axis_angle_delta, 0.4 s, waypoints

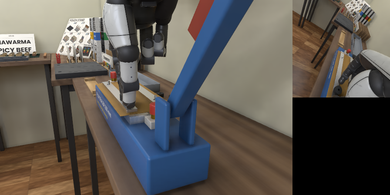R 519 -165 103, 1 0 -100, 19 98 0, 18, tips 21 39 177, 21 95 178, 9 62 105, -14 57 94, -30 56 84. Base. Camera 411 -507 205, 37 88 -31, 92 -39 0

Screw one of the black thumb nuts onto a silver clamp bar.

position: -0.1 0.0 0.0; rotation: 0.22 0.93 -0.29 0.3; gripper: 0.9; thumb: 0.0 0.6 0.0; index: 0.0 -0.7 0.0; middle: 0.0 0.0 0.1; ring: 0.0 0.0 0.0; little: 0.0 0.0 0.0
base: 0.0 0.0 0.0
